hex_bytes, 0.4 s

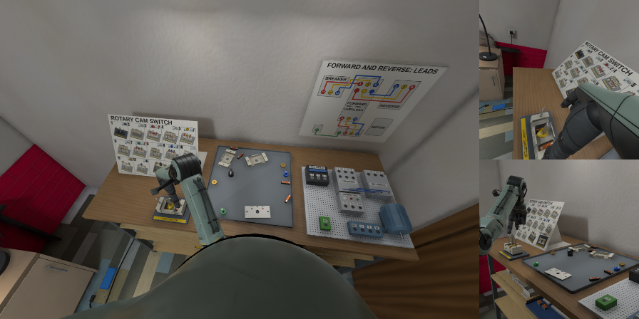R -281 699 371, -12 97 -20, -65 7 76, 79, tips 19 -11 148, 20 121 150, 8 52 90, -13 48 79. Base. Camera 833, 0 79 61, 100 0 0

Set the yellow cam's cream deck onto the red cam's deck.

88682A81D75B74BB3C4AB7FF7EF7FA7FA8117FA800800800800800800800800800
